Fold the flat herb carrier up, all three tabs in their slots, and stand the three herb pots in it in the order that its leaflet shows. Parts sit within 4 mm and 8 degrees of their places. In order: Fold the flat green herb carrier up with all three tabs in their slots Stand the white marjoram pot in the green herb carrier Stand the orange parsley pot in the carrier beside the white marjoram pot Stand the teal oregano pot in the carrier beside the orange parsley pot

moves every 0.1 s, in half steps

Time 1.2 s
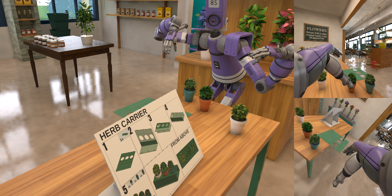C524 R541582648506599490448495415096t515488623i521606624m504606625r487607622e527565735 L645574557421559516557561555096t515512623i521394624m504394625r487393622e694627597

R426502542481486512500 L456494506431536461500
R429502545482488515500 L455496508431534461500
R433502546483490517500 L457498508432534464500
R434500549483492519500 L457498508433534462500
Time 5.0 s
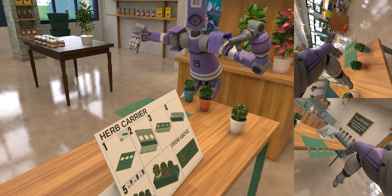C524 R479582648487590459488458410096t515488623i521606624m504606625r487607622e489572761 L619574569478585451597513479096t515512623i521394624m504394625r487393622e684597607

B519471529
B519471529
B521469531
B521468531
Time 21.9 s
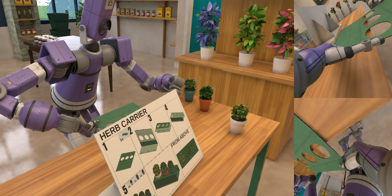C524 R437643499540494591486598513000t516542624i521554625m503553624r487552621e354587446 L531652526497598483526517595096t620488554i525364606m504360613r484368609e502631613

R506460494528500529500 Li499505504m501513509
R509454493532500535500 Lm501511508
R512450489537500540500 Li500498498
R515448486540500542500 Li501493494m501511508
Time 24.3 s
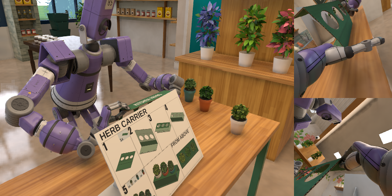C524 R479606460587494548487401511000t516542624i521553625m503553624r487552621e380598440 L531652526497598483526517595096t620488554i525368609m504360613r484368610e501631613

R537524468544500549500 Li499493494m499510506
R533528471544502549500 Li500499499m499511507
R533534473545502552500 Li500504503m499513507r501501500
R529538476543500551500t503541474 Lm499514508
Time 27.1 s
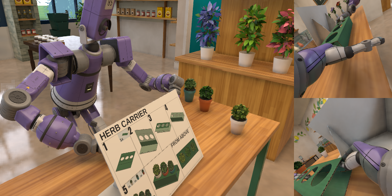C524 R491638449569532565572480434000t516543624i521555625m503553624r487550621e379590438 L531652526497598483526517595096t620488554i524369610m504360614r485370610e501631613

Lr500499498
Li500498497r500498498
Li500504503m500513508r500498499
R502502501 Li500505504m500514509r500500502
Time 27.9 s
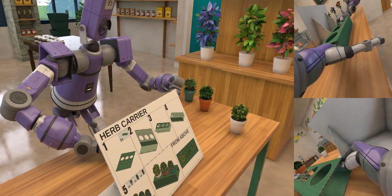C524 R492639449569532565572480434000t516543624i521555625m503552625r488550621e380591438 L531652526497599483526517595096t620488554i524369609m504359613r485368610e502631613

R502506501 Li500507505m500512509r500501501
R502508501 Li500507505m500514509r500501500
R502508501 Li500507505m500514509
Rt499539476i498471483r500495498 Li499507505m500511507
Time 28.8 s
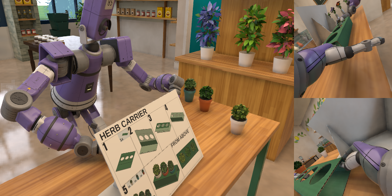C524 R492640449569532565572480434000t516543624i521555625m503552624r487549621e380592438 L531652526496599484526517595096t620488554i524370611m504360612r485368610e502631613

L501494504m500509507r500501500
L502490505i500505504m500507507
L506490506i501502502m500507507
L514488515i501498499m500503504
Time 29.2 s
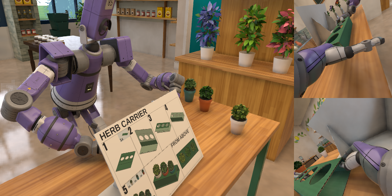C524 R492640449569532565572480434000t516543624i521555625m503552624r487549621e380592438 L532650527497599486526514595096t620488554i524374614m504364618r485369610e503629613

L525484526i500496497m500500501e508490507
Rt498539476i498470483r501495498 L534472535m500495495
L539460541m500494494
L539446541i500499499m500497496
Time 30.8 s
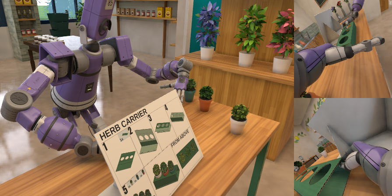C524 R492640449569532565572480434000t516540625i520556626m503553625r487550621e380592438 L544632540497599488526513596096t620488554i524370610m504361614r485369610e511619617

R498500499t499499499i500502499m500502499r500503500
R497500497t499498499i500502500m500503500r500504500
R491498488t499490499i500508500m500508500r500511500
R480494478t499486500i500513500m500513501r500514500
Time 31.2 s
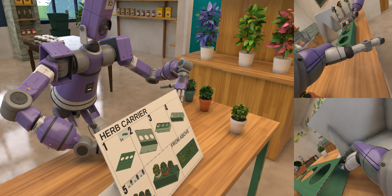C524 R491640448569532565572480434007t516537624i520560626m503557625r487555621e379591438 L544632540497599488526513596096t620488554i524370610m504361614r485369610e511619617

R469486468t500483501i500516500m501516501r500517500
R460476458i501511500m501512501
R458464456t500493500i501504500m501507500r500509500
R463448460
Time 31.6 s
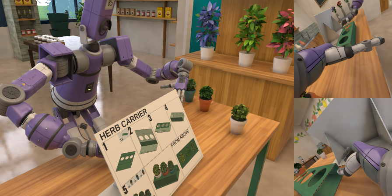C524 R483634439569532565572480434038t515521625i521575626m504573626r487572621e373585438 L544632540497599487526513596096t620488554i524370610m504361614r485369610e511619617

R473446469
R482456479
R489476490
R497490497
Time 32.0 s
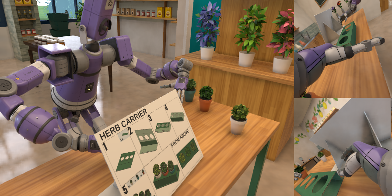C524 R478625435569532565572480434039t515520624i521574625m504574625r487575621e368580439 L544632540497599487526513596096t620488554i524370610m504361614r485369610e511619617

hold
hold
hold
Lt499502504i500501501
Lt486512526i500507505m500505503r500509505
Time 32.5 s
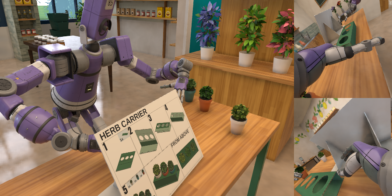C524 R478625434569532565572480434039t515520624i521574625m504574625r487575621e368580439 L544632540497599488526513596096t620488555i524370610m504361614r485369610e511619617

Lt462521549i500513509m501516508r501545511
Lt433522557i500518511m502525510r504582488
Lt409512543m502526508r505576457
Li499512506m501518504r504543448
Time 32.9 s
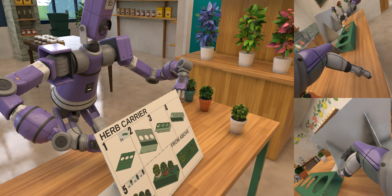C524 R478625434569532565572480434039t515520624i521574625m504574625r487575621e368580439 L544632540497599487526513596096t553513618i524387621m506385624r488450600e511619617

hold
hold
Lr500500496
R491494495499504502500 L506494494499494502500t499496501i500502501m500504500
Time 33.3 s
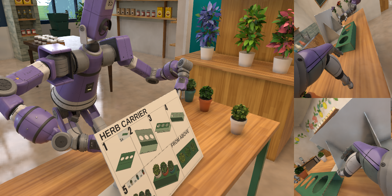C524 R478625434569532565572480434039t515520624i521574625m504574625r487575621e368580439 L544632540497599488526513596096t515512623i523396625m506394625r490460567e511619617

R478484490500512506500 L519484483498486506500t500498501i500501500m500502500
R458472485500524513500 L533472471497474509500
R441460479499536521500 L551458458493460513500
R443460480500534519500 L548458460494462511500
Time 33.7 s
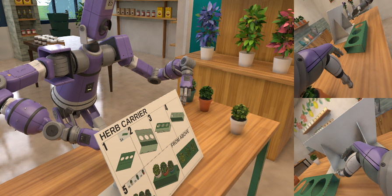C524 R470619430576540552561486422039t515520624i521574625m504574625r487575621e354577445 L551626534493598484506517598096t515510624i523397625m506396625r490460566e515618612

R464476487500522513500 L530474475497476508500
R481486489500514506500 L520486484498484506500
R487488489501512504500 L517488487497486503500
R484490492500510506500 L515488488497488503500
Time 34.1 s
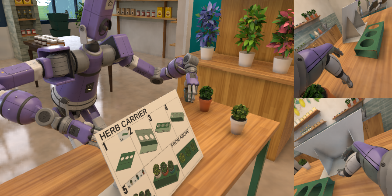C524 R464615427580545541550490414039t515520624i521574625m504574625r487575621e346576450 L557622529490598480490519598096t515510624i523397625m506396625r490460566e518616608

R482490496499508508500 L515488488499488504500
R482490496501508509500 L515488488499488504500
R484488492502508507500 L515488486497488503500
R484488492500510506500 L515490486497488503500
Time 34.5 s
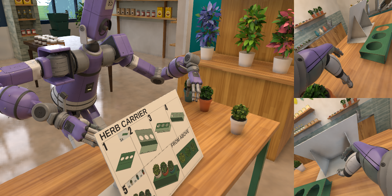C524 R460613426580549535544493410039t515520624i521574625m504574625r487575621e342576453 L560619527489597478481519596096t515510624i523397625m506396625r490460566e519615605

R468478482500522513500 L531480477497476508500
R445464470499538521500 L556466460495458513500
R432460459499548527500 L570458451492448516500
R432462453500552530500 L577460449491442518500
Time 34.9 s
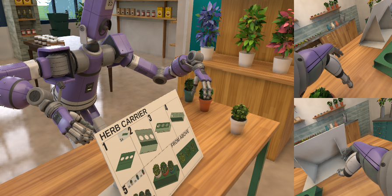C524 R449607419578561515520497402039t515520624i521574625m504574625r487575621e335576459 L571612519487595471453520586096t515510624i523397625m506396625r490460566e523612597

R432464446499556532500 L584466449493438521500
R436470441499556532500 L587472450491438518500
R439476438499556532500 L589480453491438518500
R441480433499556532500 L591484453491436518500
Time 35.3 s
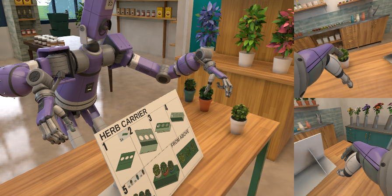C524 R434601405561577485479497402039t515520624i521574625m504574625r487575621e337574457 L589606508488591460418513555096t515510624i523397625m506396625r490460566e528605582

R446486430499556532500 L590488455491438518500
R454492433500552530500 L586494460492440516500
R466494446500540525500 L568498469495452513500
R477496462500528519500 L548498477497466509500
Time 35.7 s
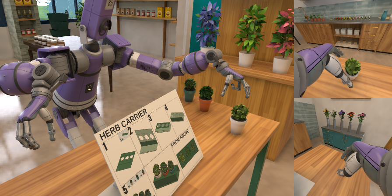C524 R422599391534588467446490417039t515520624i521574625m504574625r487575621e348572448 L608604499494587451401502516096t515510624i523397625m506396625r490460566e529593566

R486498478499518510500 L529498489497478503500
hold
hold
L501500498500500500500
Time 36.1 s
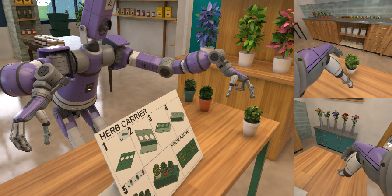C524 R420598388528589464440487421039t515520624i521574625m504574625r487575621e351572446 L611604497497586449400500506096t515510624i523397625m506396625r490460566e529589562

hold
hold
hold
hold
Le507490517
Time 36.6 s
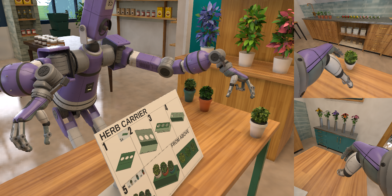C524 R421598388528589464440486421039t515520624i521574625m504574625r487575621e351572446 L611604497497586450400500506096t515510624i523397625m506396625r490460566e529588562

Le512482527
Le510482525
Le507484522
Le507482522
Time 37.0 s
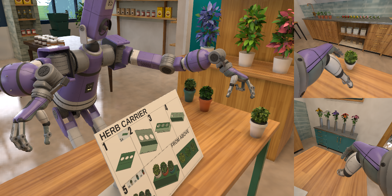C524 R421598388528589464440486421039t515520624i521574625m504574625r487575621e351572446 L612604497497586450400500506096t515510624i523397625m506396625r490460566e531585567

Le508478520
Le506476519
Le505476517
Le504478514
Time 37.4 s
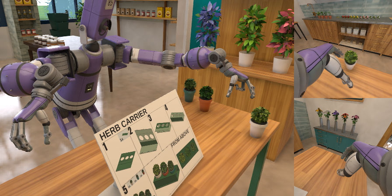C524 R421598388528589464440486421039t515520624i521574625m504574625r487575621e351572446 L611604497497586450400500506096t515510624i523397625m506396625r490460566e533580571

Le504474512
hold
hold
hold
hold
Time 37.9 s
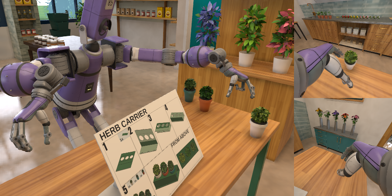C524 R421598388528589464440486421039t515520624i521574625m504574625r487575621e351572446 L612604497497586449400500506096t515510624i523397625m506396625r490460566e533576573

B502503499
B506509497
B511516494
B516523491
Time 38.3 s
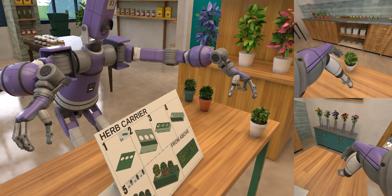C524 R423598389528589463439487422039t515520624i521574625m504574625r487575621e354572448 L615604496497586450400500507096t515510624i523397625m506396625r490460566e537577573

B520528489
B523531489
B523532489
B521530489
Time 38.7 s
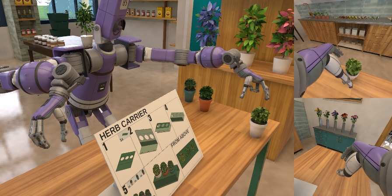C524 R433598392526589462437486424039t515520624i521574625m504574625r487575621e366572453 L629604493495586450401500510096t515510624i523397625m506396625r490460566e553577572

R498500499 B519526490
B514520492
L496498499 B509514495
B504506498
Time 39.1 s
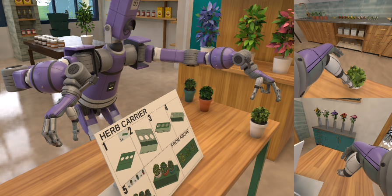C524 R441598394525589462435486426039t515520624i521574625m504574625r487575621e375572457 L639604490493586450401500513096t515510624i523397625m506396625r490460566e565577571

hold
hold
hold
hold
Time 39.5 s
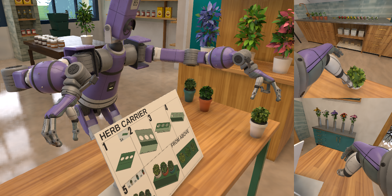C524 R440598394525589462435487426039t515520624i521574625m504574625r487575621e375572457 L638604490493586450401500513096t515510624i523397625m506396625r490460566e565577571

hold
hold
hold
L484500498504498499500
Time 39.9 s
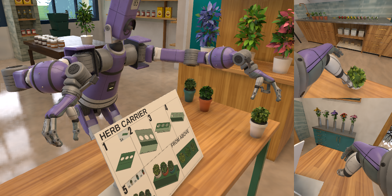C524 R440598394525589462435486426039t515520624i521574625m504574625r487575621e375572457 L638604490494586450401500513096t515510624i523397625m506396625r490460566e565577571

L469504498507496498500
L467522491509496499500
L472544482506498500500
L484558473
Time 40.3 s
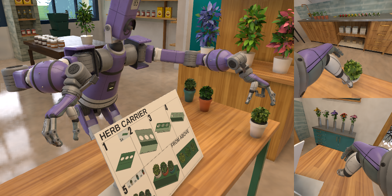C524 R440598394525589462435487426039t515520624i521574625m504574625r487575621e375572457 L632611487495589454401500511096t515510624i523397625m506396625r490460566e566579573

L493566472502500501500
L497566473
L498558476
L498544480
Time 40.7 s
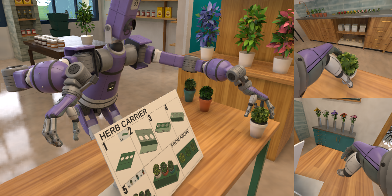C524 R440598394525589462435486426039t515520624i521574625m504574625r487575621e375572457 L631624482495589455401500511096t515510624i523397625m506396625r490460566e564585567

L498530487
L499516496
hold
L500500500
hold
Lt500496501i500505501m500502500
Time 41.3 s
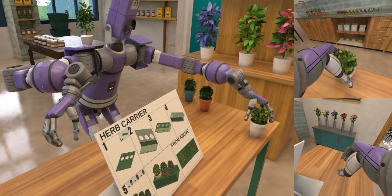C524 R440598394525589462435486426039t515520624i521574625m504574625r487575621e375572457 L631627481495589455401500510096t515510624i523397625m506396625r490460566e563587565

L499506497t500491501i500510501m500508500
L499510496t500488500i500513500m500512500
L501510496i501511500m500512500
L501506498t500506499i501510500m500512500
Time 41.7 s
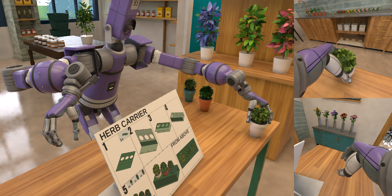C524 R440598394525589462435486426039t515520624i521574625m504574625r487575621e375572457 L631629480495589455401500510074t515497626i523410625m506407625r490460566e562587564

Lt500502500i500503500m500503500
Lt500480502i499510500m500509499r500500498
Lt502456498i498517499m500516497r500500497
Lt502455495i498522498m500520496r500500497
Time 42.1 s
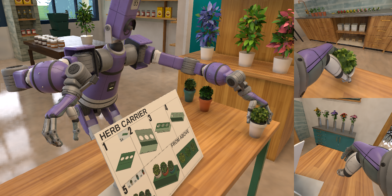C524 R440598394525589462435486426039t515520624i521574625m504574625r487575621e375572457 L630629480495589455401500510068t515496626i524413626m506412625r490460564e562587564

L502492501t502457494i498526497m500523495r500500497
L502482501t502457492r500500497
L501470498r500500497
L500464500r500500497
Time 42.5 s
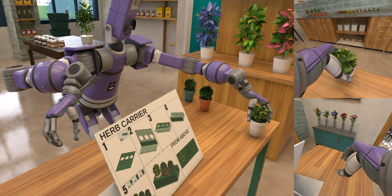C524 R440598394525589462435486426039t515520624i521574625m504574625r487575621e375572457 L631626480495589455401500510067t515496626i524415626m506413625r490460561e562586564

L500466500e503480503
L499474502i498523496m499521495r500499497e505480504
hold
L500494500
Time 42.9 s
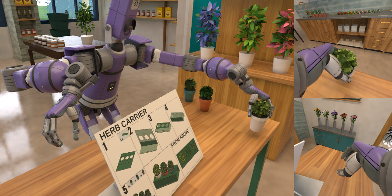C524 R440598394525589462435486426039t515520624i521574625m504574625r487575621e375572457 L631621480495589455401500510067t514497626i524415626m506414625r490459557e563583565

Lt504455493i498523497r500499499
hold
L498496499
L498480499r499499499
L494462500
